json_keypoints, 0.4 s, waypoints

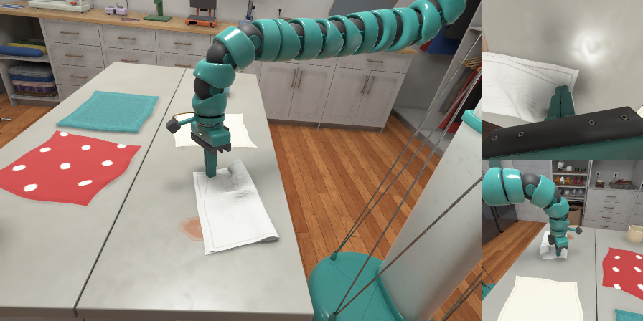R 720 110 895, -6 10 -99, 55 -82 -12, 0. Camera 702 699 1317, -8 -84 -54, -99 3 10
{"arm": {"points": [727.7, 98.6, 1013.8, 714.6, 118.6, 895.8, 725.7, 102.1, 893.5]}}

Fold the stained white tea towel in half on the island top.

{"arm": {"points": [728.1, 98.1, 1016.9, 713.3, 119.9, 899.1, 727.1, 99.3, 896.3]}}
